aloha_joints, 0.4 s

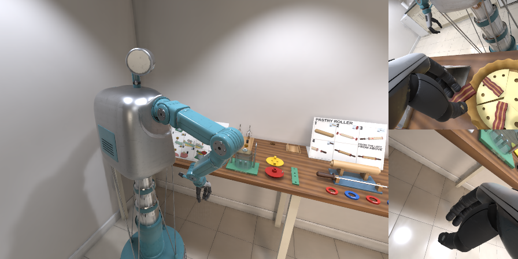R joints 0 86 -82 131 -29 -49 110, 129 -348 859, -18 0 -98, 98 0 -18, 24, tips 15 27 125, 21 67 126, 4 67 125. L joints 52 62 -58 95 109 -82 -85, 381 296 1025, 1 0 -100, 34 94 1, 20, tips 15 -30 124, 21 -64 125, 4 -64 125. Torso joints 437. Base. Camera -479 -867 1585, 67 63 -38, 68 -73 -1
[0.914, 1.085, -1.008, 1.660, 1.894, -1.433, -1.490, 0.20, 0.015, -0.030, 0.124, 0.021, -0.064, 0.125, 0.004, -0.064, 0.125, -0.004, 1.496, -1.426, 2.280, -0.509, -0.850, 1.914, 0.25, 0.015, 0.027, 0.125, 0.021, 0.067, 0.126, 0.004, 0.067, 0.125, 0.437, 0.000, 0.000, 0.000]

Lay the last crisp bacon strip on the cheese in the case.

[0.759, 1.179, -1.047, 1.728, 1.869, -1.468, -1.829, 0.05, 0.016, -0.040, 0.122, 0.021, -0.056, 0.123, 0.004, -0.061, 0.124, -0.003, 1.495, -1.426, 2.280, -0.508, -0.849, 1.912, 0.25, 0.015, 0.028, 0.124, 0.021, 0.067, 0.126, 0.004, 0.066, 0.125, 0.437, 0.000, 0.000, 0.000]
